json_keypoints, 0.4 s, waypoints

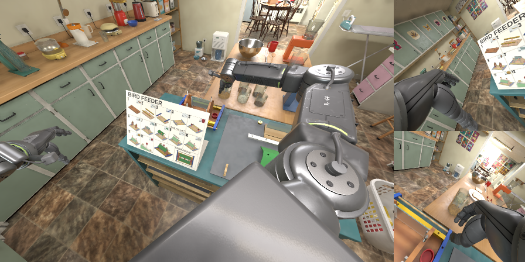R 553 -514 202, 15 7 -99, 55 -83 3, 22, tips 13 22 105, 20 56 105, 6 57 105, -8 34 56, -18 33 50. L 533 172 276, 25 -7 -97, -93 25 -26, 81, tips 13 10 103, 18 -89 104, 3 -90 105, -11 -90 102, -24 -88 86. Base. Head -35 52. Camera 116 -44 638, 50 -35 -79, -57 -82 0
{"right": {"points": [534.4, -522.8, 320.3, 541.2, -496.9, 201.4, 564.5, -531.8, 202.5], "thumb": [12.6, 22.1, 104.5], "index": [20.0, 56.3, 105.2], "middle": [5.6, 57.1, 105.1], "ring": [-8.3, 34.0, 55.5], "little": [-18.2, 33.0, 50.1]}, "left": {"points": [502.7, 180.0, 391.6, 485.7, 184.7, 262.7, 579.6, 159.5, 288.7], "thumb": [12.7, 10.3, 103.3], "index": [17.7, -89.0, 104.2], "middle": [3.3, -89.5, 105.2], "ring": [-10.5, -90.1, 102.1], "little": [-23.7, -87.9, 85.7]}, "base": [0.0, 0.0, 0.000], "head": [-0.611, 0.907]}

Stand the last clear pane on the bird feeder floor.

{"right": {"points": [390.1, -618.7, 296.1, 398.1, -590.1, 178.0, 421.4, -625.0, 178.5], "thumb": [12.6, 22.2, 104.5], "index": [20.0, 56.9, 105.2], "middle": [5.5, 56.3, 105.1], "ring": [-8.3, 34.1, 55.6], "little": [-17.8, 32.9, 49.5]}, "left": {"points": [502.3, 179.5, 391.9, 485.4, 184.2, 263.0, 579.2, 159.0, 289.0]}, "base": [0.1, 0.1, 0.000]}
